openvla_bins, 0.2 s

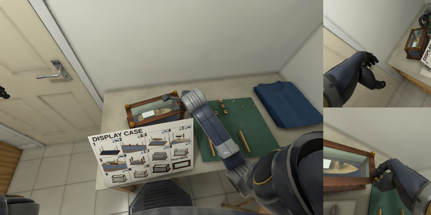R 111 -4 720, 0 55 83, 14 -82 55, 10, tips 13 35 124, 23 58 124, 6 62 125, -10 41 60, -21 40 54. L -458 0 381, 8 38 92, -36 87 -33, 66, tips 15 -6 125, 21 -87 125, 4 -87 125, -12 -88 122, -27 -89 109. Base. Head -9 56. Camera 1577, 0 -55 -83

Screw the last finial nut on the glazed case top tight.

128 125 125 128 158 172 0 127 125 129 128 128 128 128 130 129 128 128 128 128 128 128 128 128 128 128 128 128 175 128 128 128 128 128 128 128 128 128 128 128 128 128 128 128 128 128 128 128 128
